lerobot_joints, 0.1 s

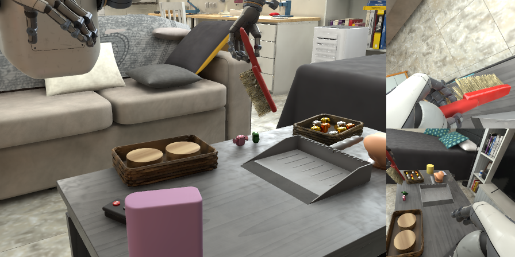R joints 79 53 -62 111 -68 68 -169, 372 -48 368, -33 31 -89, 59 80 6, 96, tips 15 -12 123, 21 106 124, 4 106 125, -13 107 122, -28 104 102. L joints 59 117 -74 83 -55 88 -23, 219 538 270, 65 -15 -75, 73 39 56, 16, tips 21 -36 123, 24 -70 125, 4 -63 122, -12 -79 122, -28 -81 109. Torso joints 359. Camera 1114 -206 427, -81 48 -32, 51 86 -1
{"right_j1.pos": 79.5, "right_j2.pos": 53.0, "right_j3.pos": -61.7, "right_j4.pos": 110.7, "right_j5.pos": -68.2, "right_j6.pos": 68.2, "right_j7.pos": -169.1, "right_grip.pos": 100, "right_thumb_x.pos": 14.9, "right_thumb_y.pos": -12.0, "right_thumb_z.pos": 123.1, "right_index_x.pos": 21.1, "right_index_y.pos": 105.6, "right_index_z.pos": 124.2, "right_middle_x.pos": 4.0, "right_middle_y.pos": 106.2, "right_middle_z.pos": 125.3, "right_ring_x.pos": -12.5, "right_ring_y.pos": 106.7, "right_ring_z.pos": 121.6, "right_little_x.pos": -28.1, "right_little_y.pos": 104.4, "right_little_z.pos": 102.2, "left_j1.pos": 58.7, "left_j2.pos": 117.4, "left_j3.pos": -74.0, "left_j4.pos": 82.7, "left_j5.pos": -55.1, "left_j6.pos": 88.2, "left_j7.pos": -23.3, "left_grip.pos": 16, "left_thumb_x.pos": 21.0, "left_thumb_y.pos": -36.0, "left_thumb_z.pos": 123.0, "left_index_x.pos": 23.6, "left_index_y.pos": -70.4, "left_index_z.pos": 124.7, "left_middle_x.pos": 4.0, "left_middle_y.pos": -63.2, "left_middle_z.pos": 121.6, "left_ring_x.pos": -12.4, "left_ring_y.pos": -79.1, "left_ring_z.pos": 121.7, "left_little_x.pos": -27.6, "left_little_y.pos": -81.0, "left_little_z.pos": 109.3, "t1.pos": 359.2}

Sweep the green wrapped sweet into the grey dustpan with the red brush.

{"right_j1.pos": 74.1, "right_j2.pos": 52.1, "right_j3.pos": -56.3, "right_j4.pos": 109.4, "right_j5.pos": -67.8, "right_j6.pos": 71.3, "right_j7.pos": -172.5, "right_grip.pos": 100, "right_thumb_x.pos": 14.9, "right_thumb_y.pos": -11.9, "right_thumb_z.pos": 123.1, "right_index_x.pos": 21.1, "right_index_y.pos": 105.6, "right_index_z.pos": 124.3, "right_middle_x.pos": 3.9, "right_middle_y.pos": 106.2, "right_middle_z.pos": 125.3, "right_ring_x.pos": -12.6, "right_ring_y.pos": 106.7, "right_ring_z.pos": 121.6, "right_little_x.pos": -28.2, "right_little_y.pos": 104.3, "right_little_z.pos": 102.2, "left_j1.pos": 58.5, "left_j2.pos": 117.8, "left_j3.pos": -74.3, "left_j4.pos": 81.2, "left_j5.pos": -54.4, "left_j6.pos": 89.4, "left_j7.pos": -23.8, "left_grip.pos": 1, "left_thumb_x.pos": 20.8, "left_thumb_y.pos": -61.5, "left_thumb_z.pos": 110.6, "left_index_x.pos": 22.5, "left_index_y.pos": -56.8, "left_index_z.pos": 121.2, "left_middle_x.pos": 4.5, "left_middle_y.pos": -53.6, "left_middle_z.pos": 117.8, "left_ring_x.pos": -12.4, "left_ring_y.pos": -78.9, "left_ring_z.pos": 121.6, "left_little_x.pos": -27.3, "left_little_y.pos": -81.6, "left_little_z.pos": 109.3, "t1.pos": 358.4}
